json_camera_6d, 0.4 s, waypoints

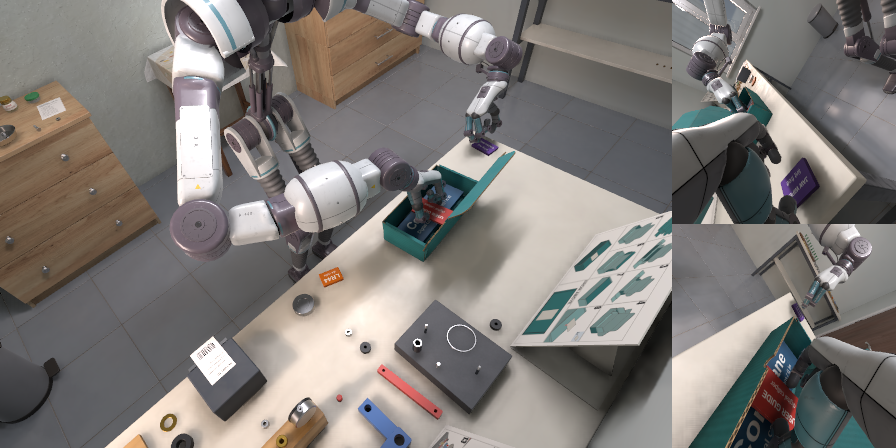R 277 -37 1124, 41 76 50, 65 -63 43, 30, tips 24 24 137, 25 92 137, 9 55 78. L 486 -281 1293, 35 81 47, 78 -53 33, 32, tips 24 -22 136, 24 -94 137, 8 -54 93. Base. Camera 907, -10 -63 -77
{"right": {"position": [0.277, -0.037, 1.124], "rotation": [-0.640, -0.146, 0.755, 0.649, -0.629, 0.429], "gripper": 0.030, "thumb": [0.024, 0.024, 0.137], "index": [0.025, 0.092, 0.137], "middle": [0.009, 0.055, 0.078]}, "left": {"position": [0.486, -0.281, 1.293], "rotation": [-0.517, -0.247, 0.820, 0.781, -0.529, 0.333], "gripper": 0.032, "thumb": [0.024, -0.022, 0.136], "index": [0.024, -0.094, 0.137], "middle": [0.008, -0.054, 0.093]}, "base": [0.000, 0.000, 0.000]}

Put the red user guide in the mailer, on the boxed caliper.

{"right": {"position": [0.277, -0.034, 1.128], "rotation": [-0.639, -0.144, 0.756, 0.648, -0.630, 0.428], "gripper": 0.031, "thumb": [0.023, 0.022, 0.139], "index": [0.024, 0.094, 0.139], "middle": [0.009, 0.055, 0.078]}, "left": {"position": [0.486, -0.281, 1.293], "rotation": [-0.516, -0.246, 0.820, 0.781, -0.529, 0.333], "gripper": 0.032, "thumb": [0.024, -0.022, 0.136], "index": [0.024, -0.094, 0.137], "middle": [0.008, -0.054, 0.093]}, "base": [0.000, 0.000, 0.000]}
